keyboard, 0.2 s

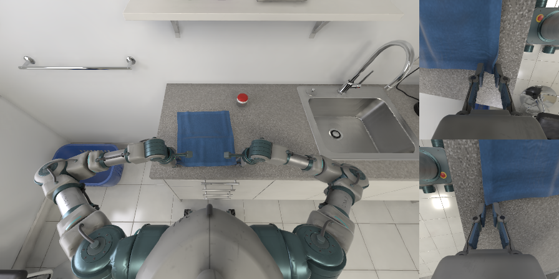R 140 739 298, -17 97 18, -1 -18 98, 14. L -150 737 299, 18 97 18, 0 18 -98, 21. Base. Head 0 60. Camera 1676, 0 87 50, 100 0 0

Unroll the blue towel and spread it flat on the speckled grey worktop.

R> d1 r8 s6 k6 z18 L> a1 r9 s6 k7 z12
